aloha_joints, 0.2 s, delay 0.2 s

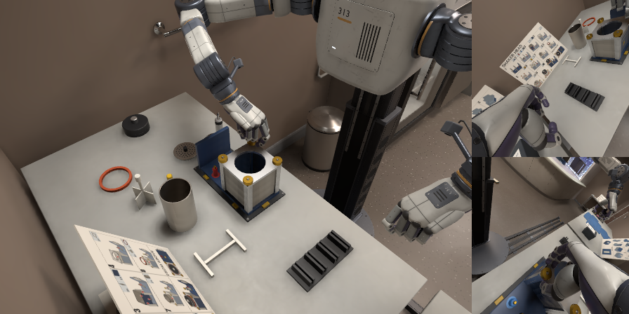R joints 77 49 -87 113 107 -61 -52, 414 -97 1038, 0 0 -100, -29 96 0, 35, tips 15 22 124, 24 72 125, 6 72 125, -10 40 66, -22 39 59. L joints 80 94 -83 125 87 -50 4, 432 354 1099, 0 0 -100, -88 48 0, 20, tips 17 -23 106, 17 -72 108, 6 -44 74, -10 -40 66, -22 -39 59. Torso joints 808. Base. Camera 907 404 1678, -46 -53 -71, -73 68 -3
[1.395, 1.645, -1.454, 2.188, 1.512, -0.873, 0.062, 0.21, 0.017, -0.023, 0.106, 0.017, -0.072, 0.108, 0.006, -0.044, 0.074, -0.010, -0.040, 0.066, -0.022, -0.039, 0.059, 1.337, 0.862, -1.521, 1.972, 1.874, -1.068, -0.900, 0.37, 0.015, 0.022, 0.124, 0.024, 0.072, 0.125, 0.006, 0.072, 0.125, -0.010, 0.040, 0.066, -0.022, 0.039, 0.059, 0.808, 0.000, 0.000, 0.000]

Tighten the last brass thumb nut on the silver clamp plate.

[1.395, 1.645, -1.454, 2.188, 1.512, -0.873, 0.062, 0.21, 0.017, -0.023, 0.106, 0.017, -0.072, 0.108, 0.006, -0.043, 0.073, -0.010, -0.040, 0.066, -0.021, -0.039, 0.059, 1.328, 0.874, -1.529, 1.988, 1.839, -1.031, -0.845, 0.22, 0.015, 0.029, 0.124, 0.024, 0.065, 0.125, 0.006, 0.064, 0.125, -0.010, 0.040, 0.066, -0.021, 0.039, 0.059, 0.808, 0.000, 0.000, 0.000]
